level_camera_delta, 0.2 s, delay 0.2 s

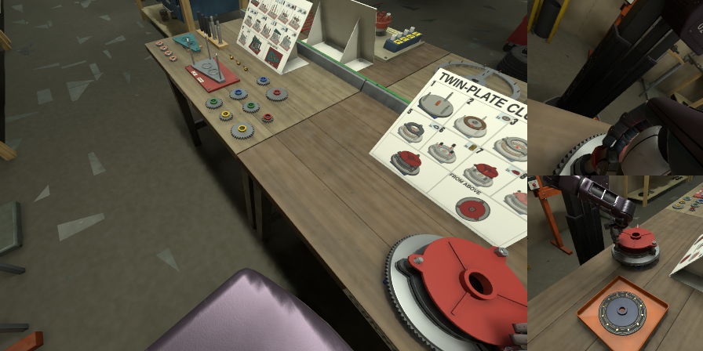R 424 456 -40, -1 100 -1, -99 -1 -14, 14, tips 13 25 104, 20 51 105, 6 53 105, -8 34 55, -18 33 50. Base. Head 50 55. Camera 1430, 0 82 58, 100 0 0

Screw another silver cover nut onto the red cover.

R500500500500500500486t501514496i499494498m500493497r500500497l501500497 B500500500
